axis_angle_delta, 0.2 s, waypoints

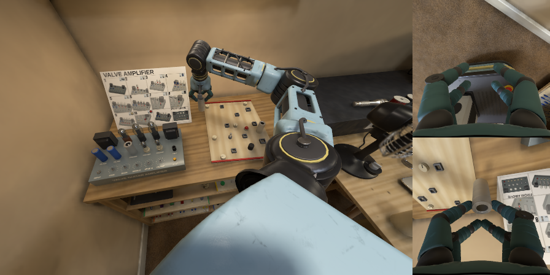R 511 -460 1021, 26 -28 -92, 73 68 0, 27, tips 18 -20 131, 19 23 131, -19 6 127, -19 -6 127. L 51 316 418, -10 0 -99, 98 -17 -10, 40, tips 19 28 131, 19 -28 131, -19 -28 131, -19 27 131. Base. Head -47 50. Camera 104 -57 1398, 44 -47 -77, -73 -68 0

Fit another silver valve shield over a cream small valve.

right position: 1.4 8.5 2.2; rotation: 0.05 0.05 1.00 8.5; gripper: 1.2; thumb: 0.0 1.4 -0.5; index: 0.0 -2.2 -0.8; middle: 0.0 -0.4 -0.3; ring: 0.0 0.5 -0.2
left position: 0.0 0.0 0.0; gripper: 4.0; thumb: 0.0 0.0 0.0; index: 0.0 0.0 0.0; middle: 0.0 -0.1 0.0; ring: 0.0 0.1 0.0
base: 0.0 0.0 0.0
